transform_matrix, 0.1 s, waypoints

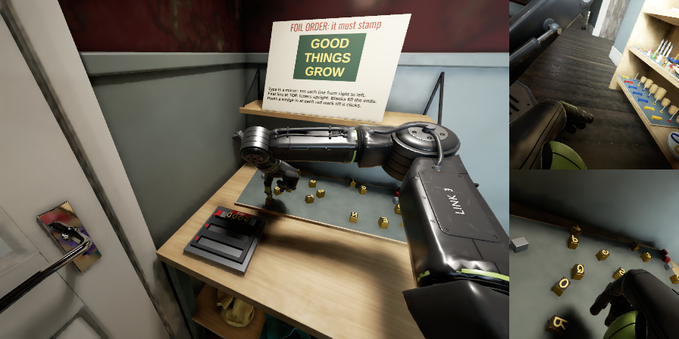R 508 -312 932, 9 3 -100, 19 -98 -1, 21, tips 15 22 124, 15 72 126, 6 43 74, -10 40 66, -21 39 59. L -62 381 401, -65 52 -56, 66 75 -7, 96, tips 15 12 123, 21 -106 124, 4 -106 125, -13 -107 122, -28 -104 102. Base. Head -26 31. Camera 102 -40 1298, 77 -38 -51, -44 -90 0
right matrix: 0.977 0.191 0.092 0.508 0.189 -0.982 0.025 -0.312 0.095 -0.007 -0.995 0.932; gripper: 0.021; thumb: 0.015 0.022 0.124; index: 0.015 0.072 0.126; middle: 0.006 0.043 0.074; ring: -0.010 0.040 0.066; little: -0.021 0.039 0.059
left matrix: -0.388 0.657 -0.647 -0.062 0.412 0.751 0.516 0.381 0.824 -0.066 -0.562 0.401; gripper: 0.096; thumb: 0.015 0.012 0.123; index: 0.021 -0.106 0.124; middle: 0.004 -0.106 0.125; ring: -0.013 -0.107 0.122; little: -0.028 -0.104 0.102
base: 0.000 0.000 0.000
head: -0.452 0.535

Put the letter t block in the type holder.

right matrix: 0.995 0.076 0.063 0.501 0.076 -0.997 0.005 -0.348 0.063 0.000 -0.998 0.930; middle: 0.006 0.044 0.074; ring: -0.010 0.040 0.067
left matrix: -0.394 0.657 -0.643 -0.062 0.410 0.751 0.517 0.381 0.823 -0.060 -0.565 0.401
head: -0.447 0.536
